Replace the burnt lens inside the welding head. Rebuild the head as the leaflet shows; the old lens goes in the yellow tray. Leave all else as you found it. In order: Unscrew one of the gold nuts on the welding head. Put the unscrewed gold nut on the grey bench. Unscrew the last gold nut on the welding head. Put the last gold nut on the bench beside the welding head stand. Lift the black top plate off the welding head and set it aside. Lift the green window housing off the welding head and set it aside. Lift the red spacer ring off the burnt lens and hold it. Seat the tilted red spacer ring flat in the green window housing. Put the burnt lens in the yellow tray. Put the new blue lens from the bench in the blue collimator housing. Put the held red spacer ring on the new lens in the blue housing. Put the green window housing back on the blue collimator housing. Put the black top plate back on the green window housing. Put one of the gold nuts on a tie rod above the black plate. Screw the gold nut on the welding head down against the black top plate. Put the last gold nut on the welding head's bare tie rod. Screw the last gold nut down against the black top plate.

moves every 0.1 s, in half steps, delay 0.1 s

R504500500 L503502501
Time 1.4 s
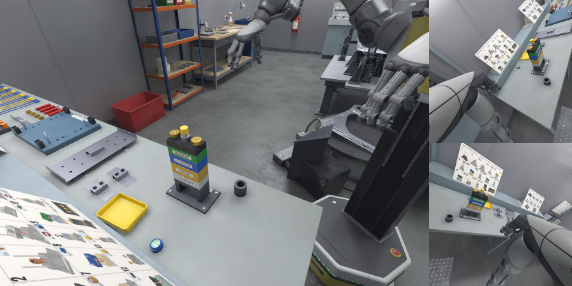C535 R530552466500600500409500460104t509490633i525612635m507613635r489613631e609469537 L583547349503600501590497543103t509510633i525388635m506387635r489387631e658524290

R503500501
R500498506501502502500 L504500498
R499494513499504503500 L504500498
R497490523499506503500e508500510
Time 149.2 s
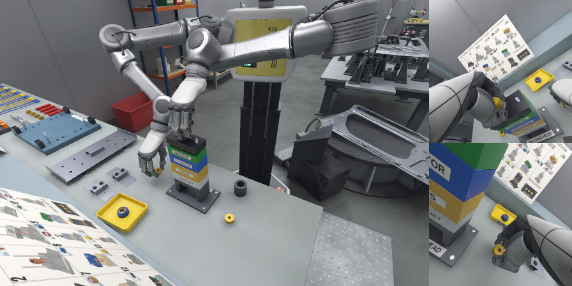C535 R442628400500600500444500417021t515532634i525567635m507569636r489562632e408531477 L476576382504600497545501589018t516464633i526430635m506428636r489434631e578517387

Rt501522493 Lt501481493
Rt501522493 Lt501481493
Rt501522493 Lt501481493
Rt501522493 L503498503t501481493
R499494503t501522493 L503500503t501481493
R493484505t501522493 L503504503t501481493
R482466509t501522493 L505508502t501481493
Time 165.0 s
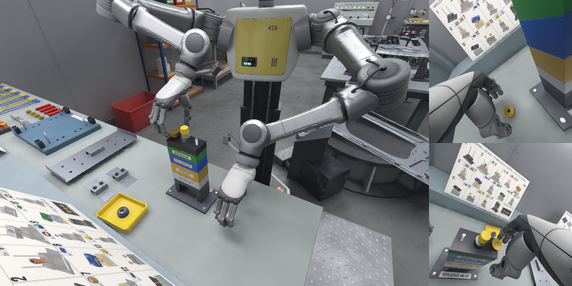C535 R470578387501600500419500441057t513514634i525587635m506587635r488588631e429499451 L506627353503600502553497584067t512490634i525408635m506407635r489407631e608550384

R541500494e511500489
R506498534e474502526
R475500560e450504553
R460502564r499494500e441502568
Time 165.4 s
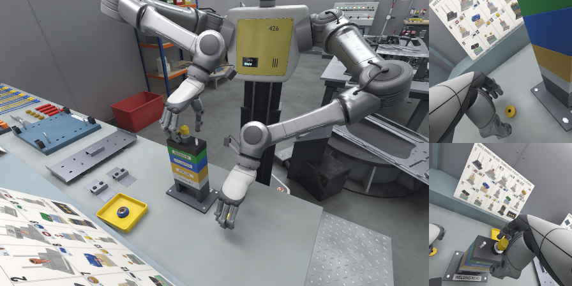C535 R476578386500600499419500441058t513514634i525588635m506588635r490595631e429498452 L506627353502600503553496584067t512490634i525408635m506407635r489407631e608550384

R458504554r500493500
R466502533i499496500m499492499r500498500
R491502484i498493500m500498500
R520502438r500501500
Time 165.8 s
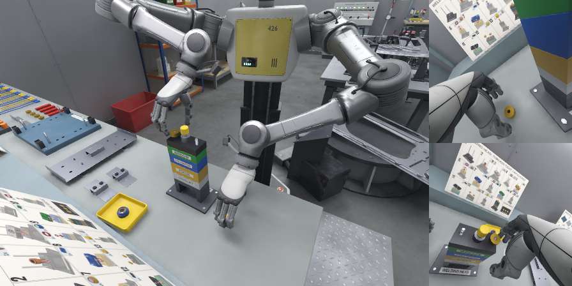C535 R467578395501600499419500441058t513514634i525588635m506587635r489587631e424498458 L506627354503600502553497584067t512490634i525408635m506407635r489407631e608550384

R551502429i500499500m500501500
R566502449i500501500m500501500e539506453
R543500493e514500486
R506496534i500501500e475496528
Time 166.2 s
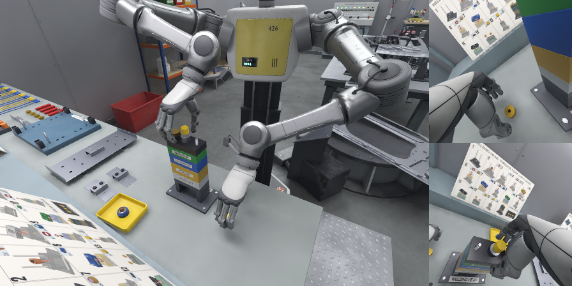C535 R477578382500600500419500441057t513514634i525587635m506588635r489588631e433498448 L506627353502600503553496584067t512490634i525408635m506407635r489407631e608550384

R474498556
R459502562
R458504554r499493499
R466502533i499497500m499493500r500498500
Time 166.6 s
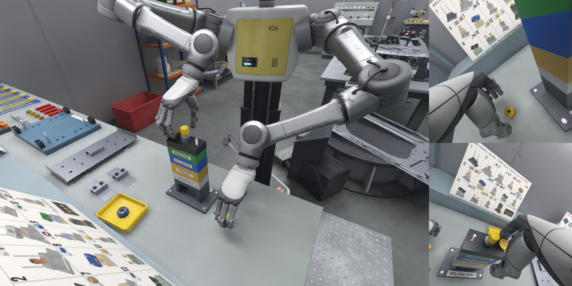C535 R471578392500600499420500441062t513514634i526593635m507591635r489589631e425498457 L506627353503600503553496584067t512490634i525408635m506407635r489407631e608550384

R493500483i499493500m500498500r500500501
R517502441i500498500r500501500
R520504449m500501500
hold
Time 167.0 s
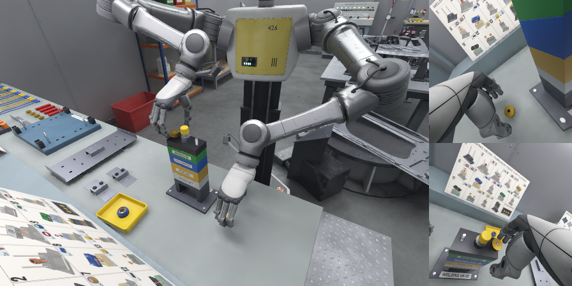C535 R470578388500600500419500441057t513514634i525587635m506587635r489588631e427499454 L506627353503600502553497584067t512490634i525408635m506407635r489407631e608550384

hold
hold
hold
hold
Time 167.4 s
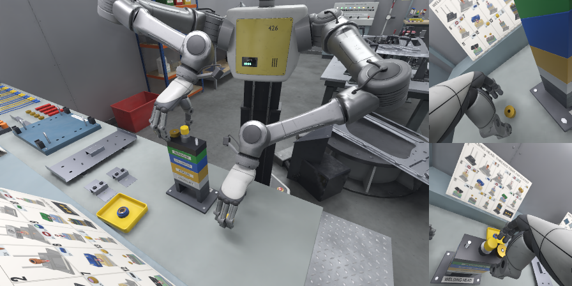C535 R469578387500600500419500441057t513514634i525587635m506588635r489588631e427499454 L506627354503600502554497584067t512490634i525408635m506407635r489407631e608550384

R506502498
R506502498
R504500500
hold
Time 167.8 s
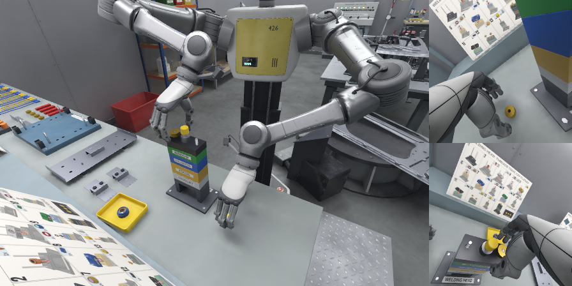C535 R470578386500600500419500441057t513514634i525587635m506588635r489588631e427499453 L506627353503600503553496584067t512490634i525408635m506407635r489407631e608550384

hold
hold
R537500480e515502483 L503514501t501495500i500504500m500503500r500503500
R562500468e536502461 L503528501t501492500i500508500m500507500r500507500
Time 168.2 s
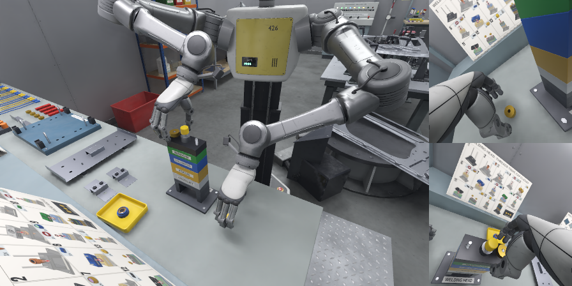C535 R472578385501600500419500441057t513514634i525587635m506588635r489588631e430499451 L506628353503600503553496584065t512490634i525408635m506407635r489407631e608551384

R546500492e512500486 L504540500t502489500i500510500m500510500r500510500
R508498529 L503542501t501496500i500505500m500510500r500505500
R474500556 L500530504t500497500i500505500m500505500r500505500
R456502566 L500514504t500498500m500503500r500504500
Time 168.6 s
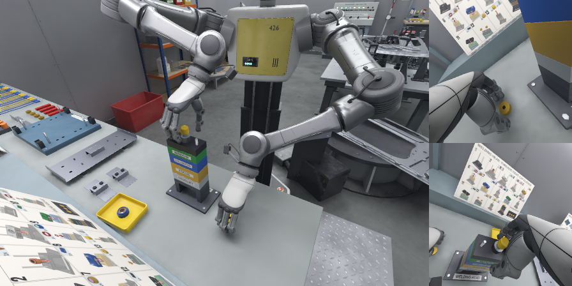C535 R475578387500600499420500441059t513514634i525587635m507590636r490595631e430498451 L506636353503600503553496584046t513481634i525418635m506419635r489416632e606556386

R456502557r499492500 L502506506t500501500i500499500m501500500
R466502533m499492499r500498500 L506504504t500495500i500502500m500503500
R493502483i498494500m500498500e490504513 L507504501t500500501i500501500m500501500
R520500440 Lt500498500
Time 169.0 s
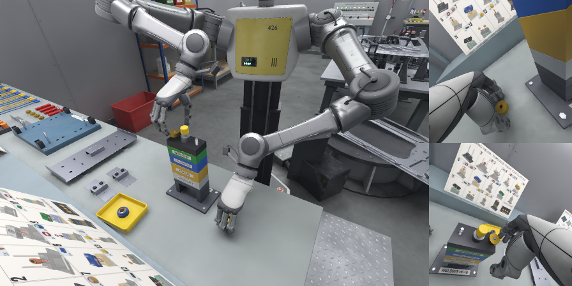C535 R468578393501600499419500441057t513514634i525588635m506587635r489588631e424498457 L506637354503600502553497584041t514478634i525420635m506421635r489420632e607557386

R551502429r500501500
R566502449
R541500494i500501500
R503498533
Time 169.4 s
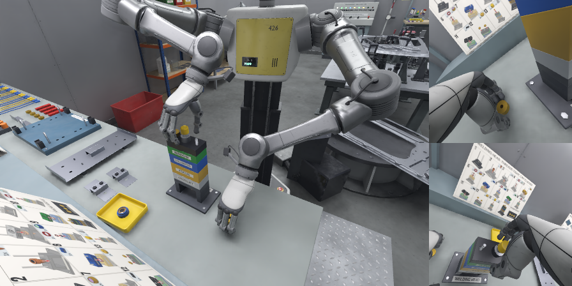C535 R478578383500600500419500441057t513514634i524587636m506587636r489589631e433499447 L506637353502600503554497584041t514478634i525421635m507421635r489420632e606557386

R474500556e453494554
R461502562r498494500
R459502554r499492500 Li500499501m500499501
R466502533m498492499r500498500
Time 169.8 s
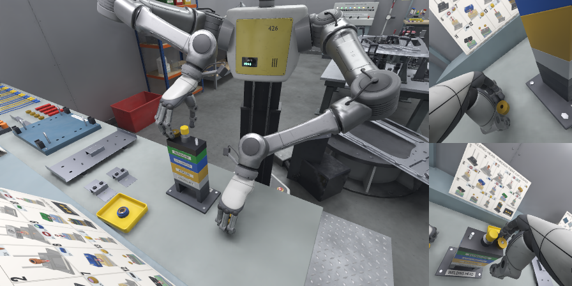C535 R470578393500600499420500441061t513514634i526594636m507589636r488588631e425498457 L506637353502600502553497584041t514478634i525421635m506421635r489420632e607557386

R492502486i499493500m500498499
R520500440r500501500 Li500499500
R551502429i500499500
R566500449e538504456
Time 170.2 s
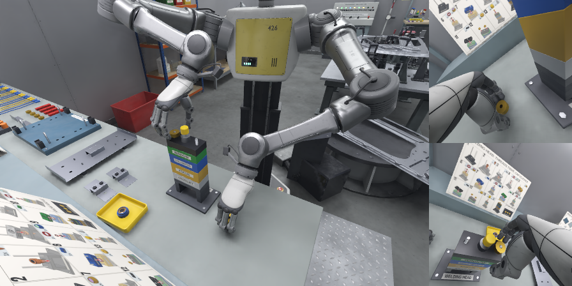C535 R473578385501600500419501441057t513514634i525587636m507587635r489588631e430499451 L506637353502600502554497584041t514478634i525421636m506421635r489420632e606557386

R543500493
R503498533 Li500498500m500498500
R472500557
R457504563
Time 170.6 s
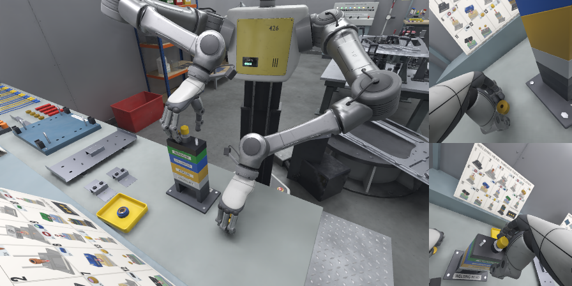C535 R475578388500600499420500440059t513514634i525587636m508591635r489594631e430498451 L506637353502600502554497584041t514478634i525421635m506420635r489420632e606557386

R458506554m498496500r499492500
R466504533m498492500r500498500
R491502484i498493500e488504514 Li501498501
R520502438m501500500r500501500e521504472
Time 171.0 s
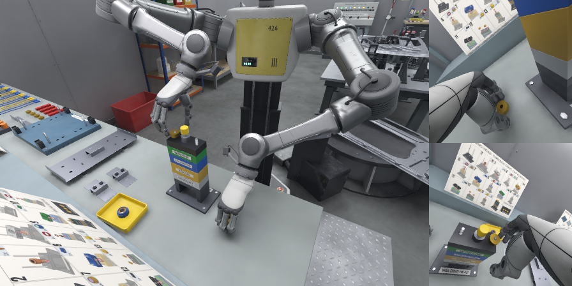C535 R468578393501600499419500441057t513514634i525588636m506587635r489587631e424498457 L506637354502600502553497584042t514478634i525419636m506419635r489420632e607557386

R551502429i500499500m500501500
R564502450i500501500m500501500 Lm500501500
R541500494 Li500499500
R505500533
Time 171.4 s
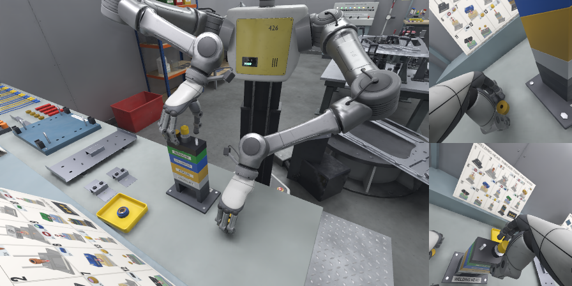C535 R478579383500600500419500441057t513514634i524587636m506588635r489588631e433499447 L506637353502600502554497584041t514478634i526421636m506420635r489420632e606557386

R475500556 Li499499500
R461502564e443496567
R459502554r499492500
R466500533m499492499r500498500
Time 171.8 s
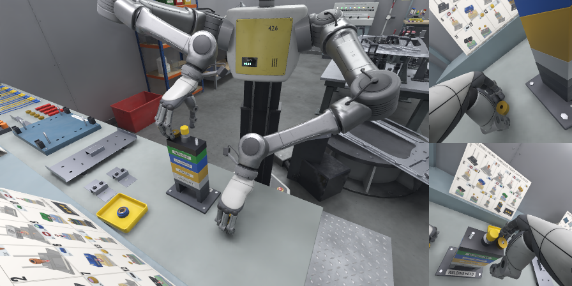C535 R470579393501600499420500441062t513514634i526594636m507590636r488588631e425498456 L506637353502600502553497584041t514478634i525421635m506421635r489420632e607557386

R490500487i499493500
R520500440i500496500m500499500r500501500 Li500499500
R551502429i500499500m500501500
R566502449m500501500e536504457
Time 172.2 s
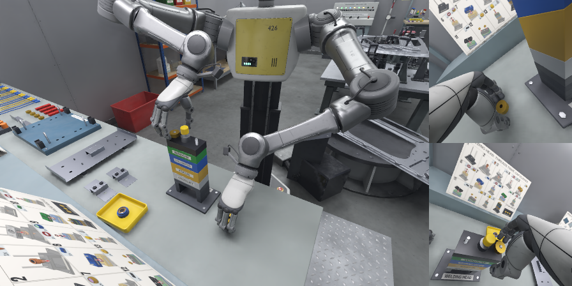C535 R473579385501600500419501441057t513514634i525587636m506587635r488588631e430499451 L506637353502600502554497584041t514478634i525420635m506421635r489420632e607557386

R541500494 Li500499500
R505498533
R474500556
R457504563
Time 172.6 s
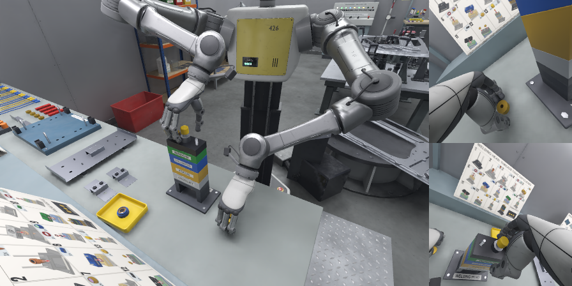C535 R475578388500600499420500440059t513514634i525587636m508592636r489595631e430498451 L506637353502600502554497584041t514478634i525420635m506421635r489420632e606557386

R458504554r499492500
R465502532m499492500r500498500 Lt500500501m500499501
R491502484i498493500m500498500e488504514
R520502440r500501500e521506472
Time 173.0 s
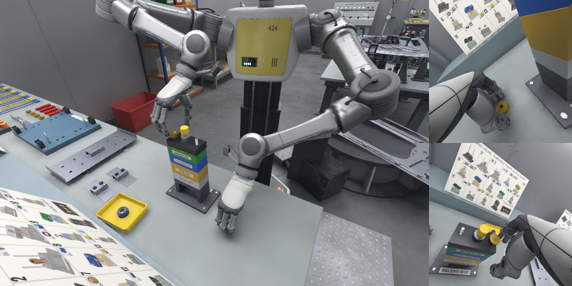C535 R468579393501600499419500441057t513514634i525588636m507587635r488588631e424498457 L506637354503600502553497584042t514478634i525419635m506420636r489420632e607557386

R553500428e537506452 Li500501500
R567500448i500501500e536506457
R543498493 Lm500499500
R505498533
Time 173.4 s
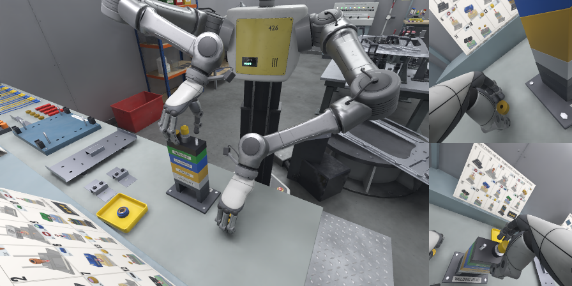C535 R478579383500600500419500441057t513514634i524588636m507587635r489588631e434498447 L506637353502600503554496584041t514479635i525420635m506421635r489420632e606557386

R473500555 Lt500500499
R457504563r498495500
R454506556r498493500
R461504536502500499500i500499500m496491499r500497500 Lm500498500
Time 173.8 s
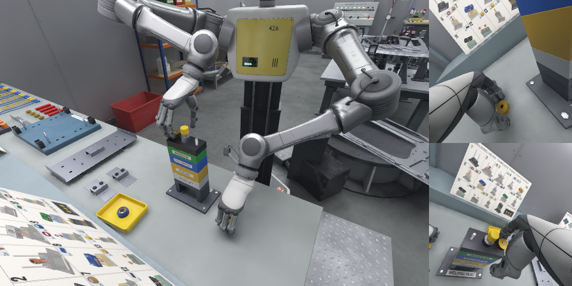C535 R470578393500600499420500440062t513514634i526593636m507591636r488588631e425498456 L506637353502600503553497584041t514479634i525421635m506421635r489420632e606557386

R485502491500484500500i498493500r501500500e474506532
R511502448501466502500m500499500r500501500
R513502453501456502500i500499500m500501500r500501500
R502502484500454500500i500501500 Lm500501500
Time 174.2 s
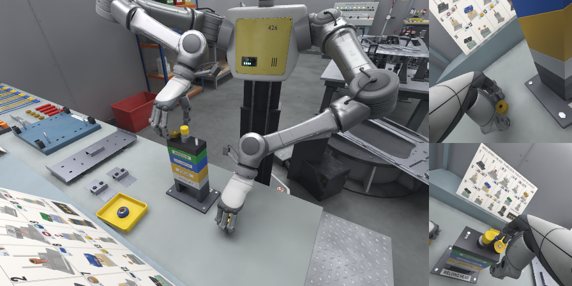C535 R469579387500600500435500424057t513514634i524587636m506587635r489588631e423499459 L506637353502600503554497584042t514479634i525421635m506419635r489420632e606557386

R493500505499454498500
R493500509497458499500 Li500499501
R498500505497474499500
Li500499500
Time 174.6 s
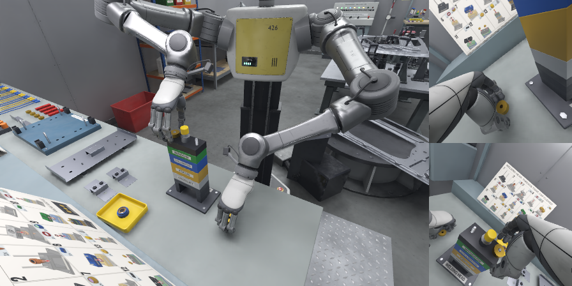C535 R467579388500600499458500409058t513514634i524588636m506588635r489588631e417501467 L506637353502600502553497584042t514479634i525421636m506420635r489420632e606557386

R506500498500498500500
Li500498500
hold
hold
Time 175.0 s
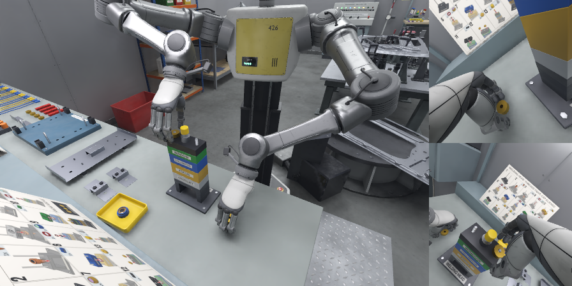C535 R467578387500600500459500409058t513514634i524588636m506588635r489588631e417501467 L506637353502600502554497584042t514479634i525421635m506420635r489420632e606557386

hold
R503502501
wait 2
R503500503
hold
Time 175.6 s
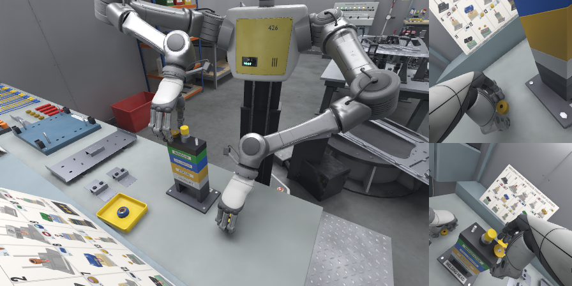C535 R467579388500600500459500409058t513514634i524588636m506588635r489588631e417501467 L506637353502600502554497584042t514479634i525421635m506420635r489420632e606557386

hold
Rt501503500i500497500m500497500r500496500
Rt501507500i500493500m500493500r500493500
Rt502510500i500490500m500490500r500490500
Rt502511500i500489500m500490500r500490500 Li501498501
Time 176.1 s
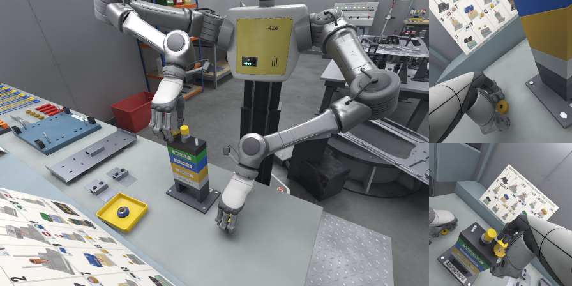C535 R467579388500600499459500409048t513519634i524583636m506583635r489583631e417501467 L506637353502600502554497584042t514479634i525421635m506420635r489420632e606557386

Rt502510500i500489500m500490500r500489500
Rt502510500i500489500m500489500r500489500
Rt501508500i500494500m500495500r500495500 L503504501
Rt501503500i500499499m501500500r500496500 Li500497500
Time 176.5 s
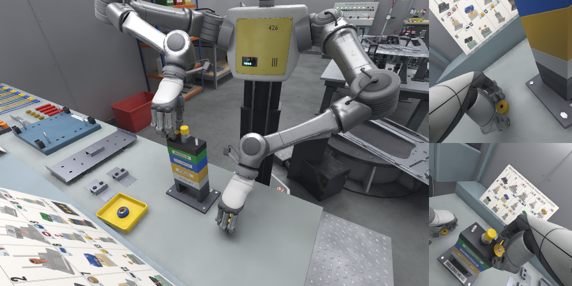C535 R467578388500600499459499409024t515530634i525571636m506571636r489569631e417501467 L506637353502600502553497584042t514479634i525421636m506420635r489420632e607557386

Rt501516495i499489496m500495498r500496500
Rt503532486i498479492m500489495
Rt505542479i497472489m499486494
Rt505542479m499486494
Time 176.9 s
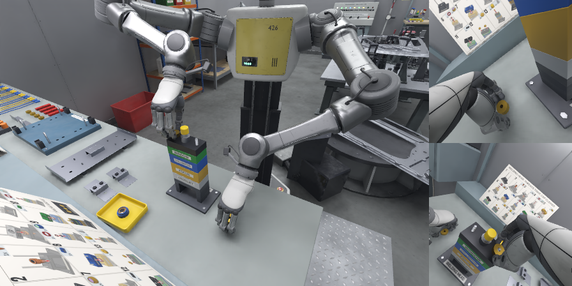C535 R467579388500600500459500409021t516533634i526569635m507570635r489565631e417501467 L506637353502600502553497584042t514479634i525421635m506420635r489420632e606557386

R504500498500504500500t505543478i495471488m499485494r500498500
R506500498500512500500t505540480i493473489m500487495e498498505
R504500498500524500500t504536483i496475490m500488496
R504500498500538500500t504534485i499476491m501490496
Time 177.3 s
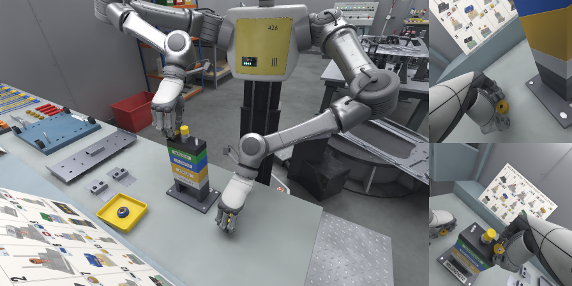C535 R467579388500600499453500412020t516533634i526569636m506569635r489563631e418500466 L506637353502600502554497584042t514479634i525420635m506420635r489420632e606557386

R506500498500548500500t503529488i496480493m500491497
R504500498500556500500t502526490i498482494m500491497e524496469
R501500502500560500500t502521492i498485495m500491497
R502500504503560501500t501516495i498491497m500492497
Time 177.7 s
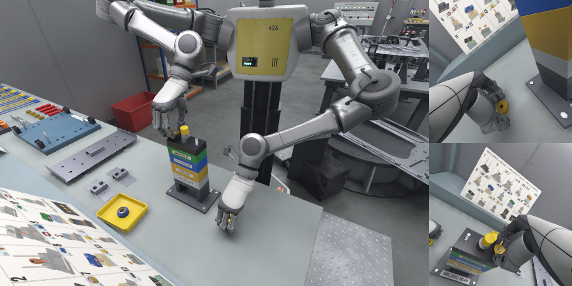C535 R468578387501600499425500434020t516533634i526567635m507571636r489563631e425499456 L506637353502600502554497584042t514479634i525420635m506420635r489420632e607557386

R500502504503558501500t501517495i498490497 L503504501500498500500i499498500
R500500504501554502500t502522493i497488496m499489496
R500500506501544502500t503527490i497485495m499488496e514498486 Li499498501
R500500506503532501500t503527489 Lt500499500
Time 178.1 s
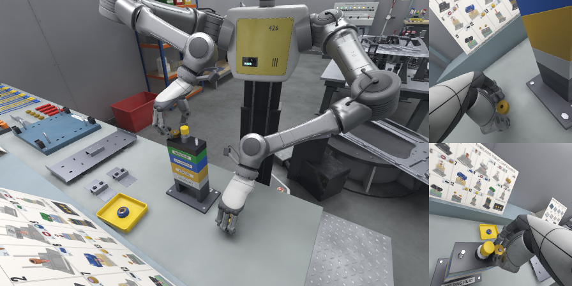C535 R468578387501600499405500470020t516533634i526567635m506571636r489563631e432498449 L506637353502600502553497585042t514479634i525420635m506420635r489420632e606557386

R500500506503520501500t503527490i496484494 Lt500494500i500503500m500501500
Rt503526490 L503504503t500500501i500500499m500500501
Rt502525491 Lt500501500
R500502506500502500500t502524491i496485495m500490496
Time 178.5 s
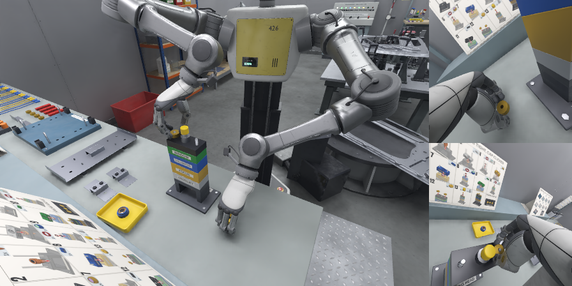C535 R468578387500600499402500480019t516533634i527567635m506570636r489563631e433498447 L506637353502600502553497585038t514476634i524421635m506421635r489420632e606557386

Rt502523492i496486495 Lt499503500i500500501m500499500
Rt502523492
Rt501512497i498493498m500495498 Lt500497500i500502500m500504500r500504500
Rt500500499i500499500m500499500 Lt501493500i500505500m500508500r500507500
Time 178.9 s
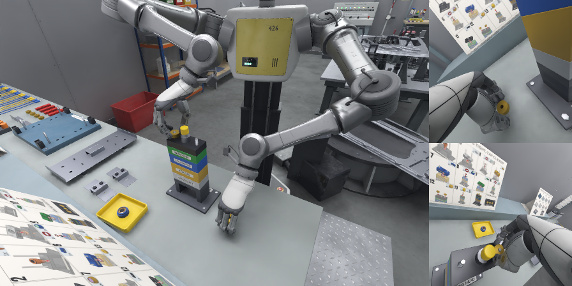C535 R468578387500600499402500480020t516533634i527567636m506570636r489563631e433498447 L506637353502600502553497585041t514478634i524420636m506421635r489421632e606557386

Rt500499500i500501500m500501500r500501500 Lt502490500i500509500m500510500r500510500
Lt502489500i500511500m500511500r500511500
Rt500501500i499500499m500501500r500502500 Lt501491500i500511500m500505500r500506500
R503500501t500500499m500502500r500502500 Lt500502500i500503500m500500499r500504500
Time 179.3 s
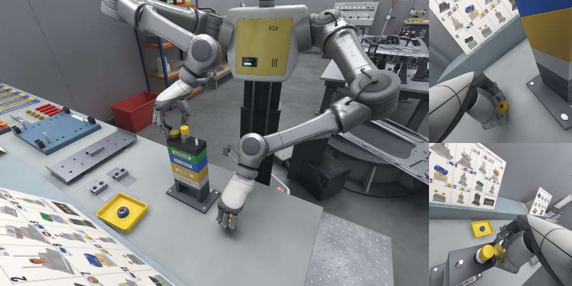C535 R468579388500600499402500481024t515530634i528570636m506571636r489564631e433498447 L506637353502600502553497585023t515470635i525429636m506431636r489433632e606557386

Rt499496500i499504500m500505500r500505500 Lt501493497i500504498m500503498r500503500
Rt499492500i499509500m500508500r500512500 Lt502483495i499508497m500506498
Rt498490500i498512499m500510499r500515500 Lt502476493i499512496m500507498
Rt499493500i498508499m500506499r500512500 Lt502478493
